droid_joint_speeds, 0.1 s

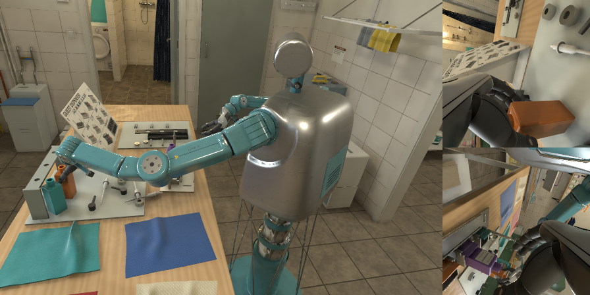R joints 65 35 -72 116 90 -35 -95, 414 59 183, 59 65 -49, -74 67 1, 68, tips 15 5 124, 21 88 125, 4 88 126. L joints 53 54 -22 47 81 -56 -88, 592 605 107, 39 38 -84, -71 71 0, 61, tips 15 -9 125, 24 -85 126, 7 -85 125. Torso joints 356. Base. Camera -350 876 740, 55 -68 -49, -75 -66 8

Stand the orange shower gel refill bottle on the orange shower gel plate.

[0.00, 0.00, 0.00, 0.00, 0.00, 0.00, 0.00, 0.30, 0.000, 0.000, 0.000, 0.000, 0.000, 0.000, 0.000, 0.000, 0.000, 0.00, 0.00, 0.00, 0.00, 0.00, 0.00, 0.00, 0.44, 0.000, 0.000, 0.000, 0.000, 0.000, 0.000, 0.000, 0.000, 0.000, 0.000, 0.000, 0.000, 0.00]
